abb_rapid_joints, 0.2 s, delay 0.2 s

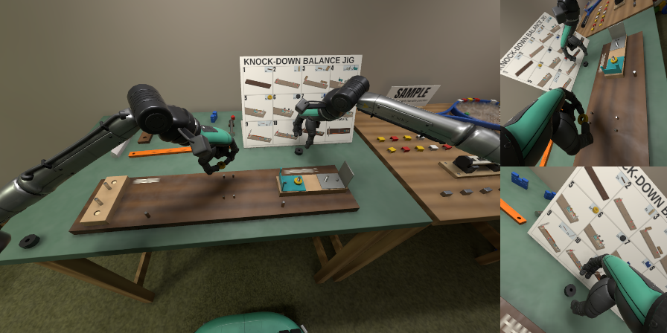R joints 84 55 -78 94 -117 59 -146, 614 -230 70, 0 0 -100, 99 17 0, 52, tips 15 12 124, 23 79 125, 6 80 125, -10 40 66, -21 39 60. L joints 65 40 -55 116 63 -76 15, 471 34 99, 0 0 -100, -65 76 0, 8, tips 18 -30 107, 18 -62 108, 6 -44 64, -10 -42 58, -21 -42 52. Torso joints 232. Base. Head -5 38. Camera 146 -8 434, 69 -7 -72, -9 -100 1
T_ROB_R: MoveAbsJ [84.5,54.8,-77.9,94.1,-117.2,59.5,-146.4], vmax, fine, tool0;
T_ROB_R: g_MoveTo 52.5;
T_ROB_R: Set_thumb [15.4,12.1,124.3];
T_ROB_R: Set_index [23.4,79.0,125.1];
T_ROB_R: Set_middle [6.3,80.2,125.2];
T_ROB_R: Set_ring [-10.1,40.4,66.0];
T_ROB_R: Set_little [-21.4,39.1,59.7];
T_ROB_L: MoveAbsJ [65.1,40.1,-54.7,116.3,63.0,-75.7,14.7], vmax, fine, tool0;
T_ROB_L: g_MoveTo 8.2;
T_ROB_L: Set_thumb [17.9,-30.2,106.6];
T_ROB_L: Set_index [18.1,-62.4,108.1];
T_ROB_L: Set_middle [6.5,-44.4,64.3];
T_ROB_L: Set_ring [-10.5,-42.3,57.6];
T_ROB_L: Set_little [-21.4,-41.6,52.0];
Set_torso [232.0];
Set_base [0.0,0.0,0.0];
Set_head [-5.1,37.9];

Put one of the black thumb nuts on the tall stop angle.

T_ROB_R: MoveAbsJ [83.0,54.4,-78.6,93.3,-118.5,57.6,-145.9], vmax, fine, tool0;
T_ROB_R: g_MoveTo 45.3;
T_ROB_R: Set_thumb [15.4,16.1,124.3];
T_ROB_R: Set_index [23.4,77.5,125.6];
T_ROB_R: Set_middle [6.3,78.1,125.2];
T_ROB_R: Set_ring [-10.1,39.9,66.3];
T_ROB_R: Set_little [-20.4,39.1,59.7];
T_ROB_L: g_MoveTo 0.0;
T_ROB_L: Set_thumb [17.4,-32.1,104.7];
T_ROB_L: Set_index [19.1,-56.6,105.2];
T_ROB_L: Set_middle [6.5,-44.5,64.3];
T_ROB_L: Set_ring [-10.7,-42.6,57.6];
T_ROB_L: Set_little [-20.7,-40.9,52.5];
Set_base [0.1,0.2,0.0];
